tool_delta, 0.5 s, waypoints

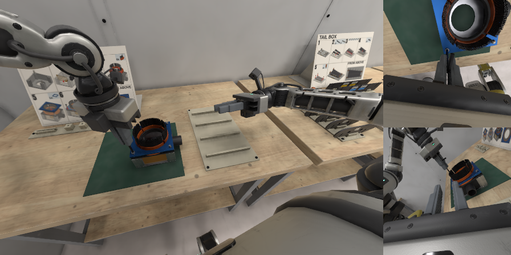R 88 235 318, -96 4 -27, -23 42 88, 22. L -176 264 217, 0 100 0, 98 0 -20, 5. Base. Head -22 45. Camera 402, 0 71 71, 100 0 0

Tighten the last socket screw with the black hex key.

R500500500 L500500500500500510495 B500500500 E501500
